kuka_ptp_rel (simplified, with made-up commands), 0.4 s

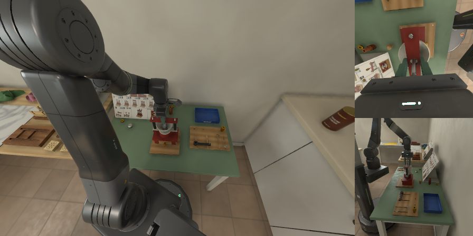R joints 69 29 99 0 52 -94, 147 -413 235, 0 0 -100, -42 91 0, 33. Torso joints 489. Base. Head -61 50. Camera -133 -69 776, 31 -56 -77, -88 -48 0

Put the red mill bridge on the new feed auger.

PTP_REL {A1 0.05, A2 0.35, A3 0.14, A4 0.03, A5 -0.42, A6 -0.06}
GRIP(48.2)
